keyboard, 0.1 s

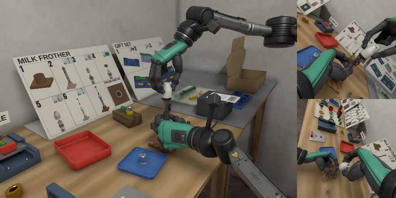R 48 195 631, 0 100 0, -95 0 -32, 22, tips 13 27 124, 26 63 125, 9 66 126, -10 43 56, -22 41 51. L 48 294 626, -6 18 98, 100 0 7, 15, tips 23 -31 124, 26 -62 126, 6 -62 124, -10 -43 56, -22 -42 51. Base. Camera 383, -1 34 94, 100 2 0

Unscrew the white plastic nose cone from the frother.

R> f1 x14 L> x15
